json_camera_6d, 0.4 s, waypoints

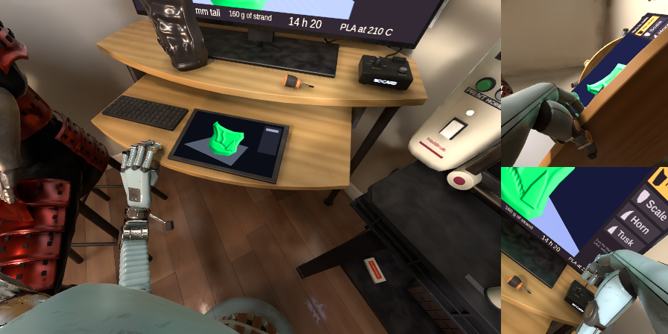R 209 -266 268, 0 60 80, 30 -76 57, 108, tips 16 23 126, 25 155 127, 7 155 127, -11 156 122, -28 156 103. L -279 -37 615, 17 -62 77, -5 77 63, 26, tips 16 -68 127, 25 -110 127, 6 -111 127, -11 -110 122, -28 -107 106. Head 18 53. Camera 458, 0 -60 -80
{"right": {"position": [0.209, -0.266, 0.268], "rotation": [-0.953, -0.244, 0.182, 0.304, -0.764, 0.569], "gripper": 0.108, "thumb": [0.016, 0.023, 0.126], "index": [0.025, 0.155, 0.127], "middle": [0.007, 0.155, 0.127], "ring": [-0.011, 0.156, 0.122], "little": [-0.028, 0.156, 0.103]}, "left": {"position": [-0.279, -0.037, 0.615], "rotation": [0.985, 0.143, -0.100, -0.048, 0.771, 0.634], "gripper": 0.026, "thumb": [0.016, -0.068, 0.127], "index": [0.025, -0.110, 0.127], "middle": [0.006, -0.111, 0.127], "ring": [-0.011, -0.110, 0.122], "little": [-0.028, -0.107, 0.106]}, "head": [0.310, 0.931]}

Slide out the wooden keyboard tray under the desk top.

{"right": {"position": [0.210, -0.266, 0.267], "rotation": [-0.952, -0.244, 0.182, 0.305, -0.764, 0.569], "gripper": 0.108, "thumb": [0.016, 0.023, 0.126], "index": [0.025, 0.155, 0.127], "middle": [0.007, 0.155, 0.127], "ring": [-0.011, 0.156, 0.122], "little": [-0.028, 0.156, 0.103]}, "left": {"position": [-0.284, -0.027, 0.607], "rotation": [0.985, 0.140, -0.103, -0.048, 0.790, 0.611], "gripper": 0.012, "thumb": [0.017, -0.082, 0.124], "index": [0.024, -0.099, 0.125], "middle": [0.006, -0.102, 0.125], "ring": [-0.011, -0.108, 0.121], "little": [-0.028, -0.106, 0.106]}, "head": [0.310, 0.931]}
